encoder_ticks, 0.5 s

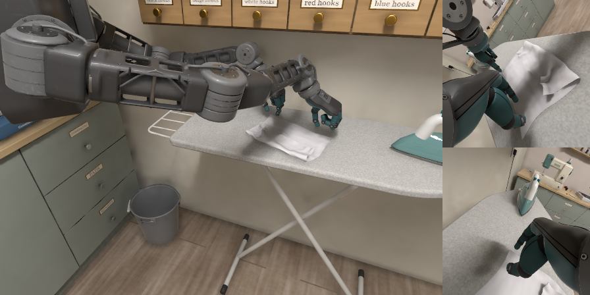R joints 73 13 -82 50 38 -70 96, 758 -143 930, 14 15 -98, 69 -72 -1, 20, tips 15 22 124, 15 71 125, 6 44 74, -10 40 66. L joints 49 13 -46 73 49 -66 -33, 650 24 927, 19 11 -98, -41 91 3, 18, tips 15 -24 124, 15 -70 125, 6 -43 74, -10 -40 66. Torso joints 389. Base. Camera 187 -823 1407, 24 79 -56, 95 -32 -4
2879,2195,1117,2614,2475,1250,3142,20,15,22,124,15,71,125,6,44,74,-10,40,66,2607,2198,1528,2881,2601,1295,1676,18,15,-24,124,15,-70,125,6,-43,74,-10,-40,66,389,0,0,2048

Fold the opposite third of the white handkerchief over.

2879,2194,1118,2612,2476,1250,3141,20,14,22,124,15,71,125,6,44,74,-10,40,65,2632,2188,1539,2819,2623,1307,1630,17,14,-24,124,15,-70,125,6,-43,75,-10,-40,67,389,0,0,2048
